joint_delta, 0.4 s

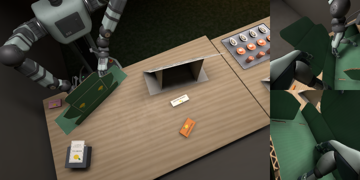R joints 123 14 3 117 -19 20 -52, 474 -148 793, 3 2 -100, 80 60 4, 81, tips 13 -12 102, 18 89 104, 4 90 105, -10 90 102. L joints 129 20 40 134 11 45 -36, 445 5 921, 30 -21 -93, -76 53 -36, 60, tips 13 10 103, 13 -89 104, 5 -36 62, -9 -34 56. Torso joints 678. Base. Camera 928 -11 1732, -33 15 -93, 54 84 -6

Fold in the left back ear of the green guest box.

R486505500495491507489493t501505501i500499500m500499500r500501500 L499467516482525508546501t500500500i500499500m500500500r500500500 B500500500
